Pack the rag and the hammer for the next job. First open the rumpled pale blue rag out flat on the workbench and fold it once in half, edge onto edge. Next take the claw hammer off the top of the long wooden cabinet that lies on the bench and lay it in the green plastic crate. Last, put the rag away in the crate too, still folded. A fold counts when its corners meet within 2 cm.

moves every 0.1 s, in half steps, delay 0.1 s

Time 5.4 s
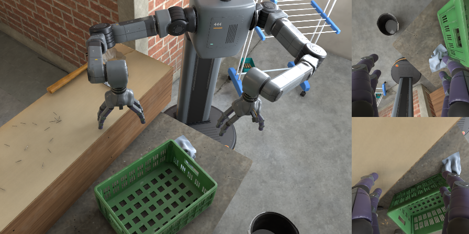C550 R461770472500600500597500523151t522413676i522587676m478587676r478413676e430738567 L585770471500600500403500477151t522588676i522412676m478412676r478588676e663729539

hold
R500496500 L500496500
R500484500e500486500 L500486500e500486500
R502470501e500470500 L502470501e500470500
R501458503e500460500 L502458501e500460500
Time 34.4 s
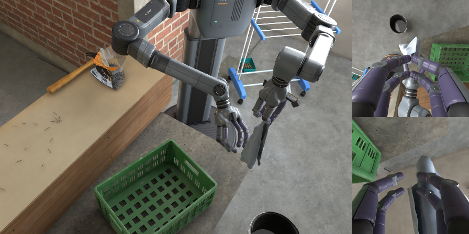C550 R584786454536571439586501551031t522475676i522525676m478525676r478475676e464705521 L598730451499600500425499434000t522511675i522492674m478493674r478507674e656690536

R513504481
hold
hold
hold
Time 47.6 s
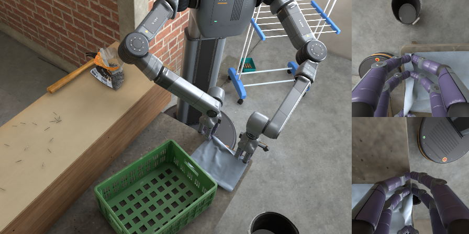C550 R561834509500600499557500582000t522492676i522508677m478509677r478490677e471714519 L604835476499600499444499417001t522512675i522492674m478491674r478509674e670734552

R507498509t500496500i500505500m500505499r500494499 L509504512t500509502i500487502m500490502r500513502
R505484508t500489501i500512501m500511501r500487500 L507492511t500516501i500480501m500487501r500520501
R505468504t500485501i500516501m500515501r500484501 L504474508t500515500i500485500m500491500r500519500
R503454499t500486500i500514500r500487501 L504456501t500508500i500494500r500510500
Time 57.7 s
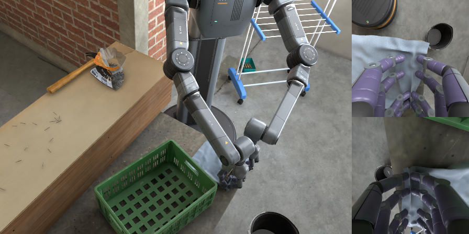C550 R584835440500600499417501556000t522489673i522509674m478510674r478491674e517725510 L600834466500600500583500445029t522525676i522476676m478476676r478524676e659738549

L501504496t501500500r500501500
L501506498t500499500
Lt500499500
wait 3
L498508499
L500510500t500499500i500501500m500501500r500499500
L500510500t500494498i500508498m500508498r500492498
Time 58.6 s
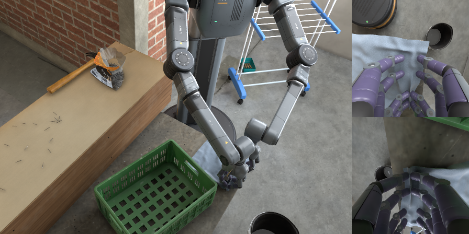C550 R584835440500600499417501556000t522489673i522509674m478510674r478491674e517725510 L600834465500600500583500445028t522524676i522476676m478476676r478524676e659738548

Lt500489496i500515495m500515495r500485495
Lt500487496i500518494m500518494r500483494
L498508499i500513495r500487495
L498506499i500506499m500506499r500494499
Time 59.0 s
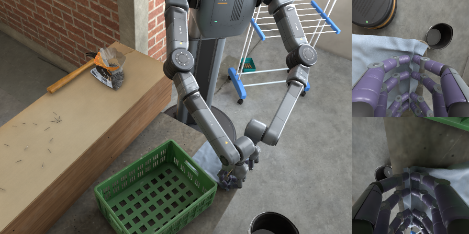C550 R584835440501600499417501556000t522489673i522509674m478510674r478491674e517725510 L601835465500600500583500445001t522512672i522492671m478491671r478509671e659738548

L500508500t500500501i500500501m500501501r500499501
Lt500501502i500498502m500498502r500501502
L500510500t500502502i500497502m500497502r500503502
Lt500503502i500496502m500496502r500504502
Lt500501502i500499501m500499501r500501501
hold
Lt500498500i500504499m500503499r500497499
Lt500494498i500510496m500509496r500491496
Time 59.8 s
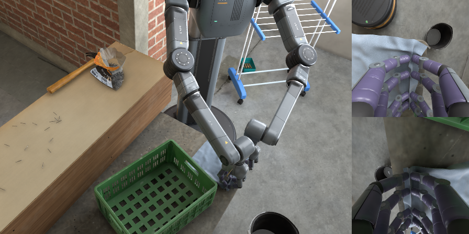C550 R584835440501600499417501556000t522489673i522509674m478510674r478491674e517725510 L601835465501600500583500445000t522510673i522491673m478491673r478509673e658738548

L500510500t500493497i500512495m500512495r500489495
L498510499499500502500m500511496r500489496
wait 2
Lt500493498
hold
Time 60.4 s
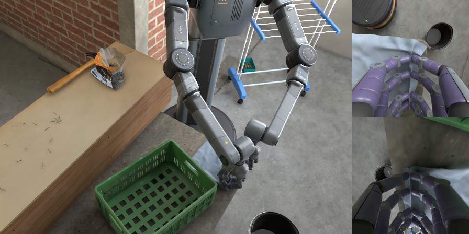C550 R584835440501600499417501556000t522489673i522509674m478510674r478491674e517725510 L601835465500600500583500445000t522509673i522491673m478491673r478509673e659738548

hold
Li500512495m500511495r500488495
hold
hold
Lt500493497
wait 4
R497492503 L497492501
R495474502 L497472503
R498460499502500501500i500487494 L497456501m500512495
R500450500 L500448500500502500500
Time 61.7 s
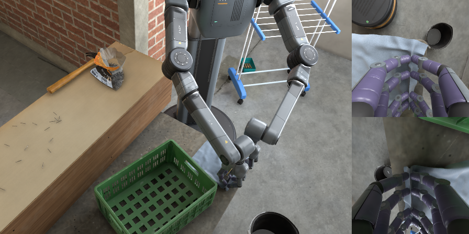C550 R583832441500600500417500556000t522489674i522509674m478510674r478491674e514722509 L600831465500600500583500445000t522510673i522491673m478491673r478509673e661736549

R505440498 L505440498i500512495
R510432491 L511432493t500492497
R511430487 L513430488
R513430488 L513430488
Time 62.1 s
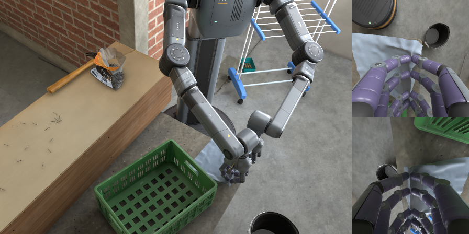C550 R584818439500600500417500556000t522489674i522509674m478510674r478491674e512715507 L602818464500600500583500444000t522510674i522491674m478491673r478509673e665731548

R515430488 L515430488i500513495
R517428489 L517432489i500513494
R517436489 L516436486
R517446487 L517444487t500491497r500487495
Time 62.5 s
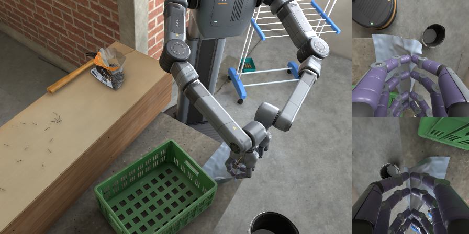C550 R588803437500600500417500556000t522489674i522509674m478510674r478491674e513709506 L605802462500600500583500444000t522510674i522492674m478491673r478509673e668725547

R518450485 L517450487
R519450483 L517450487i500513494m500513495
R520448486 L520448486t500491496i500514494r500487494
R519448488 L520448486m500514494
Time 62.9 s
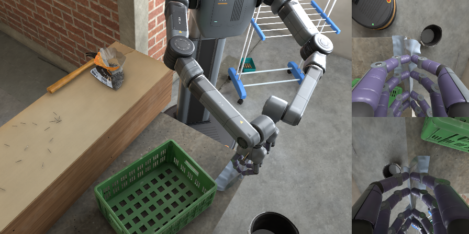C550 R591791433500600501417500556000t522489674i522509674m478510674r478491674e518705505 L609791459500600500583500444000t522509674i522491674m478491674r478508674e670720546

R519450488 L520448486t500490496
R518452485 L517452487
R512470491 L510470491r500486494
Li500515493m500514494
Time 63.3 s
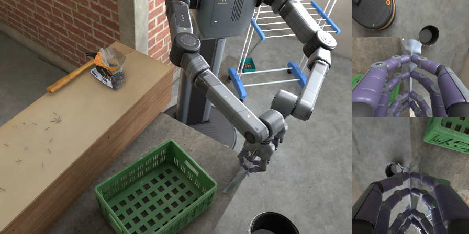C550 R595782431500600501417500556000t522489674i522509674m478510674r478491674e522702506 L612781456500600500583500444000t522509675i522491674m478491674r478508674e670717545

R500500500
hold
hold
Lm500513494
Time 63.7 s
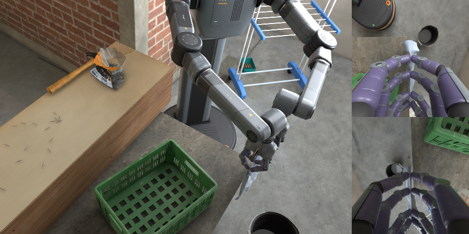C550 R596781430500600501417500556000t522489674i522509674m478510674r478491674e523701506 L612780455500600500583500444000t522509675i522491674m478493674r478506673e670716545

hold
Lt500490495
hold
L500498500
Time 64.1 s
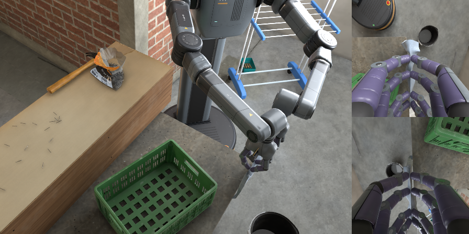C550 R596781430500600501417500556000t522489674i522509674m478510674r478491674e523701506 L613780455500600500583500444000t522509675i522491674m478493674r478507674e670716545

hold
hold
hold
L500500500
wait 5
L500500500
hold
R503500497500506500500 L508500495500504500500
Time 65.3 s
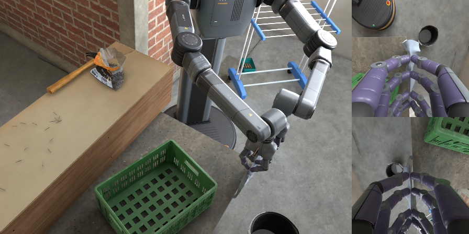C550 R596781430500600501417500556000t522489674i522509674m478510674r478491674e523701506 L613780455500600500583500444000t522509675i522491674m478493674r478507674e670716545

R506500494500512500500 L518500485500512500500
R510500491500514500500 L524502481500516500500
R510502491498516499500 L521504482500516500500
R509508493498514499500 L518508485498512499500
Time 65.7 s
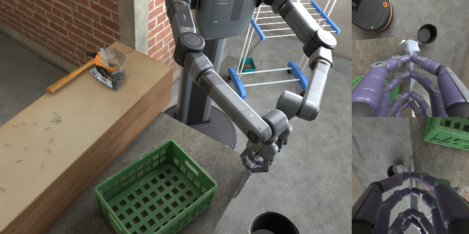C550 R597781429500600501422500563000t522489674i522509674m478510674r478491674e527702506 L616780452500600500578500437000t522509675i522491674m478493674r478507674e669715544

R505514493500510500500 L513514488498510499500
R503522499500506500500 L506524496
R499530502 L500532500
R487530506498498499500 L486528510500498500500
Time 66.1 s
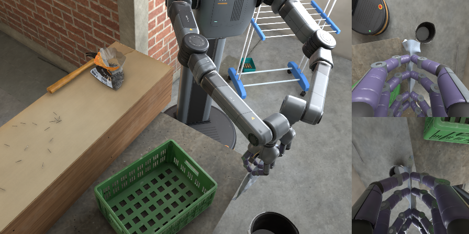C550 R598785428500600500427500568000t522489674i522508674m478510674r478491674e529704507 L619784450500600500574500432000t522509675i522491674m478493674r478507674e669717544

R476522513498494499500 L470520519500494500500
R465512521500492500500 L454512528498492499500
R456506527500490500500 L444506533500490500500
R453504530500490500500 L443504535500490500500
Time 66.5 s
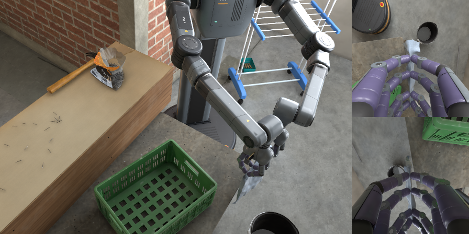C550 R593789431500600499424500565000t522489674i522508674m478510674r478491674e517704505 L611789455500600499577499436000t522509675i522491674m478493674r478507674e668719545

R453504530502490501500 L443506535500490500500
R451510529502490501500 L443512535500492500500
R449516530502492501500 L443516535502492501500
R444522533 L443522535
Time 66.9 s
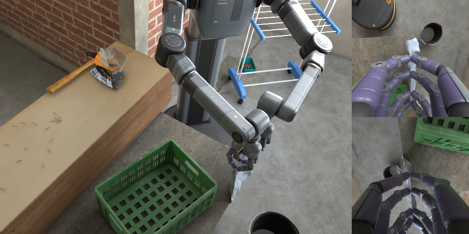C550 R582791438500600499419500559000t522489674i522508674m478510674r478491674e502704506 L599791462500600499581499441000t522509675i522491674m478493674r478507674e666722544

R441526534503496499500 L440526536500496500500
R442530537 L440530536
R445532535500496500500e441498515 L440532536501498503500
R448534532 L445534533501498503500
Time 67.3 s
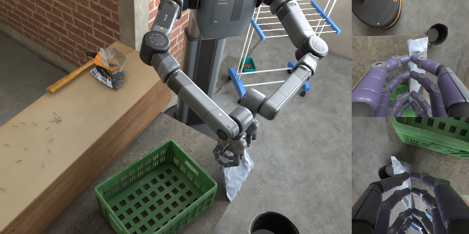C550 R571796445501600500418501557000t522489674i522508674m478510674r478491674e490704509 L588796469501600499583499444000t522509675i522491674m478493674r478507674e663725544

R451534531 L451534531
R451534529 L455536531
R454536528 L454536528
R454538528502500501500 L454538528
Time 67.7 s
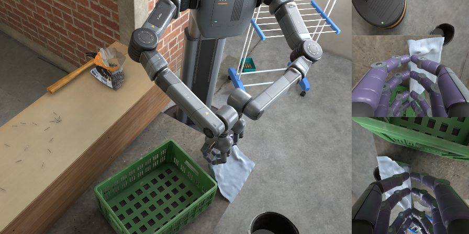C550 R560803451500600499417501556000t522489674i522508674m478510674r478491674e479705512 L576803476500600500583500444000t522509675i522491674m478493674r478507674e659729544

R454538526 L456536527
R473530516 L473528516
R494520504 L495520502
R519508490502500501500 L519510490
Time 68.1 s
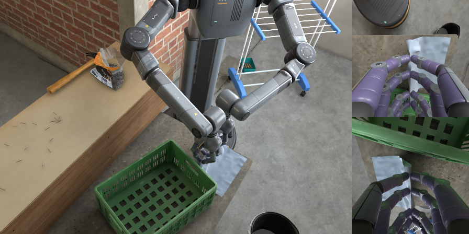C550 R551812457500600500417500556000t522489674i522508674m478510674r478491674e473707516 L568811481500600500583500444000t522509675i522491674m478493674r478507674e654733544

R537502481 L537500479
R545500476 L546498474
R541502474 L543502475
R539508476 L540508476
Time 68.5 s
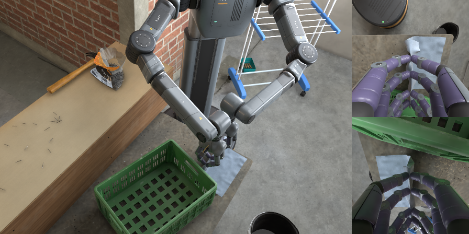C550 R559813452500600501417500556000t522489674i522508674m478510674r478491674e482709512 L575812477499600500583500444000t522509675i522491674m478493674r478507674e657732545

R536514477498500499500 L536514477
R535522479 L535524479
R535528479 L535530481498498499500
R535532481 L535532481
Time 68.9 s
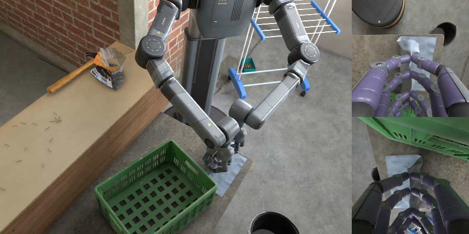C550 R566816448500600501417500556000t522489674i522508674m478510674r478491674e489712510 L582815472499600500583501444000t522509675i522491674m478493674r478507674e658733545

R535530481 L533530480
R522520487 L521520488
R508508496 L508508496
hold
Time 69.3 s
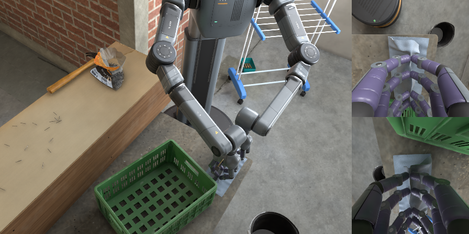C550 R573822444500600501417500556000t522489674i522508674m478510674r478491674e499716509 L589822468499600500583500445000t522509674i522491674m478493674r478507674e659734546

hold
hold
L500500500
hold
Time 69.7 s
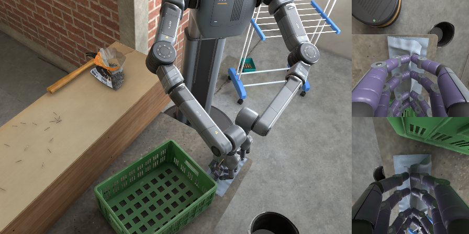C550 R572822444500600500417500556000t522489674i522508674m478510674r478491674e499716509 L589822469500600499583500445000t522509674i522491674m478493674r478507674e659734546

hold
hold
hold
hold
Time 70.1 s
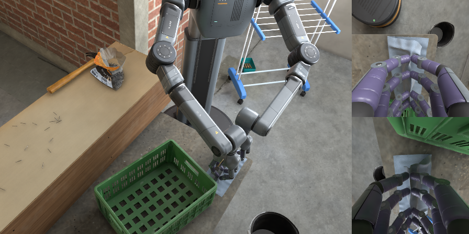C550 R572822444500600500417500556000t522489674i522508674m478510674r478491674e499716509 L589822468500600499584500445000t522509674i522491674m478493674r478507674e659734546

hold
R500500500
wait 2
R500500500 L500500500
R504506495494500504500 L506504496495502502500
R508512490489500507500 L510510491489502507500
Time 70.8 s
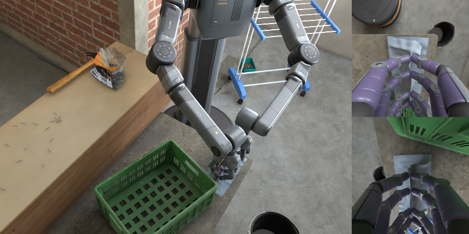C550 R572823443499600498417500556000t522489674i522508674m478510674r478491674e499716508 L589822468499600498583500444000t522509674i522491674m478493674r478507674e660734547

R510514489487500508500 L514512490488500509500
R510514491487500508500 L513512492488500509500
R505516491489500507500 L510514491489500507500
R503518491492500504500 L507518492
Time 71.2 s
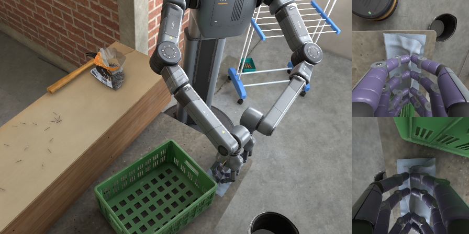C550 R574826441493599490417500556000t522489674i522508674m478510674r478491674e504716508 L591825465493599489583500444000t522509674i522491674m478493674r478507674e665736550

R501518492 L505520493
R501518492 L505522493
R505512491t500505498i500492496m500491496r500509496 L502518494
R513502494500500500500t500497501i500502500m500501500r500498500 L501514498
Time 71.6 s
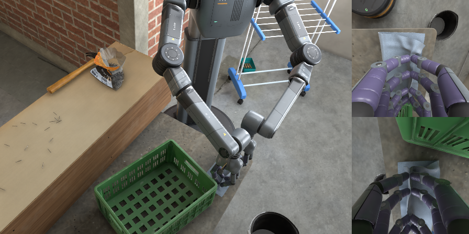C550 R575830439493599488417501556000t522489674i522508674m478510674r478491674e507718508 L592829464493599489583500444000t522509674i522491674m478493674r478507674e663738550

R513498494t500487502i500514502m500513502r500486502 L502514501
R513498494t500492502i500511502m500510502r500490502 L502514501
R511498493t500487501i500516502m500516502r500484502 L500512500
R508498496 L500508500
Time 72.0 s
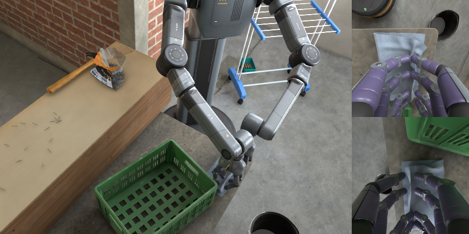C550 R577829437493599488417500556023t522479676i522521676m478521676r478479676e510719508 L592832464493599489583500444000t522509674i522491674m478493674r478507674e662739550

R503500499m500507500r500493500 L500504500
hold
L500500500
hold
hold
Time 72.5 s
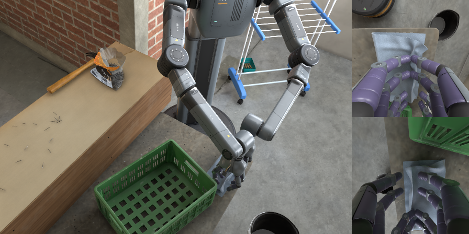C550 R578829437493599488417501556036t522472676i522528676m478528676r478472676e511719508 L592833464493599489583500444000t522509674i522491674m478493674r478507674e662739550

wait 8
Li500515493
Rt500502500i500499500m500498500r500501500
R501502503505500498500t500503499i500495499m500495499r500504499
R500506506512500491500t500501500i500498500m500498500r500501500
R498508510514500490500t500502500i500496499m500496499r500504499
R498510510514500490500t500500501i500499501m500499501r500500501
